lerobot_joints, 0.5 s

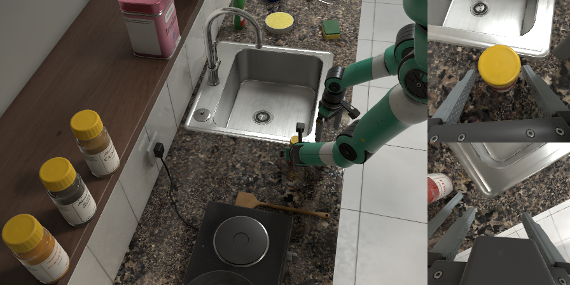R joints -31 40 15 0 -55 31, 336 3 72, 0 0 -100, 0 -100 0, 80. L joints 3 13 34 -121 29 -89, 374 122 30, 50 -38 -78, -60 -80 0, 80. Torso joints 604. Base. Camera -239 828 1224, 54 -34 -77, -62 -78 -8
{"right_j1.pos": -31.1, "right_j2.pos": 39.7, "right_j3.pos": 15.3, "right_j4.pos": -0.1, "right_j5.pos": -54.9, "right_j6.pos": 31.2, "right_grip.pos": 100, "left_j1.pos": 3.5, "left_j2.pos": 13.3, "left_j3.pos": 34.0, "left_j4.pos": -120.9, "left_j5.pos": 28.6, "left_j6.pos": -89.4, "left_grip.pos": 100, "t1.pos": 603.9, "forward.pos": 0.0, "left.pos": 0.0, "turn_left.pos": 0.0}

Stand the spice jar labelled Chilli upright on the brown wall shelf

{"right_j1.pos": -31.1, "right_j2.pos": 39.7, "right_j3.pos": 15.2, "right_j4.pos": 0.0, "right_j5.pos": -54.9, "right_j6.pos": 31.1, "right_grip.pos": 100, "left_j1.pos": 3.4, "left_j2.pos": 13.8, "left_j3.pos": 32.9, "left_j4.pos": -120.0, "left_j5.pos": 28.3, "left_j6.pos": -90.4, "left_grip.pos": 50, "t1.pos": 603.9, "forward.pos": -0.1, "left.pos": -0.2, "turn_left.pos": 0.0}
